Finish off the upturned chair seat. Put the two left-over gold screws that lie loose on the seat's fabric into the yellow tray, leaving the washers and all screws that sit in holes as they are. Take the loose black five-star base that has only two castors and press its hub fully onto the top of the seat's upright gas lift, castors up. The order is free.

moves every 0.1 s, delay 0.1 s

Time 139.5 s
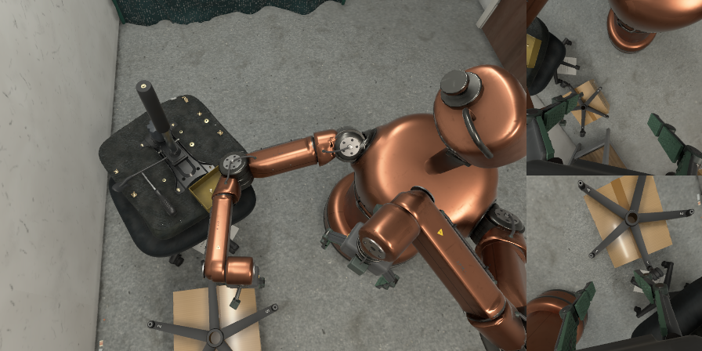C563 R487811298501600500400501501085e479761383 L555712296501600501579500439138e624686256

R500509501e493512499 L501510502e496513496
L501505502e499506498
R501501500 L501501502499500501500e499503499
Le501501499
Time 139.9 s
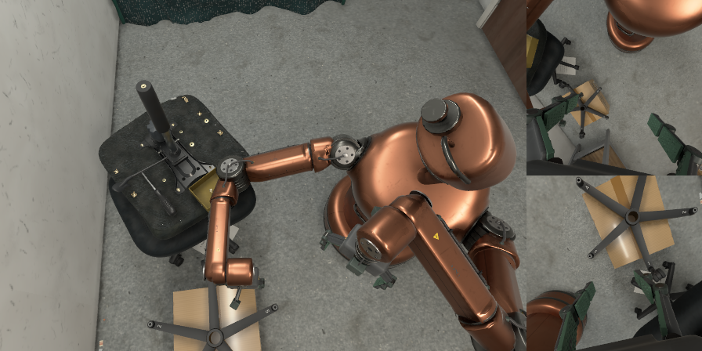C563 R487814298501600500400501501085e476766382 L555716297501600500579500439138e622691254

L501501500500500500500
R500501500
hold
hold
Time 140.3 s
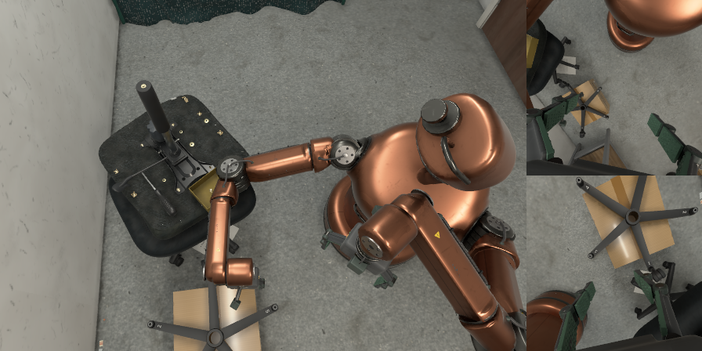C563 R487814298501600500400501501085e476766382 L556716297500600500579500439138e623691254

R495500494499501501500
R488500486497501501500
R478500472495502501500
R468500461494502501500
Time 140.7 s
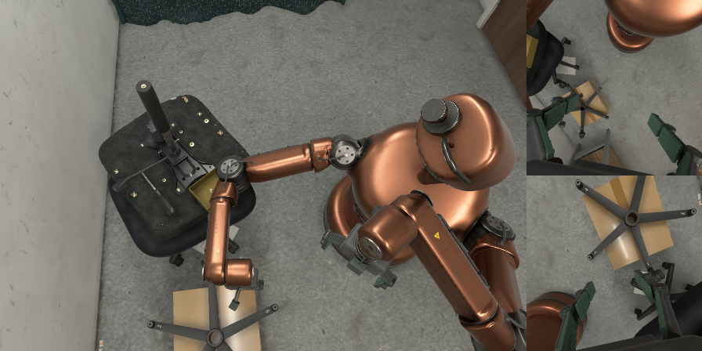C563 R485814296500600499400500502085e476766381 L556716297500600500579500439138e623691254

R461500453493503501500
R456502450492503501500
R455507449491503502500
R456513449490503502500
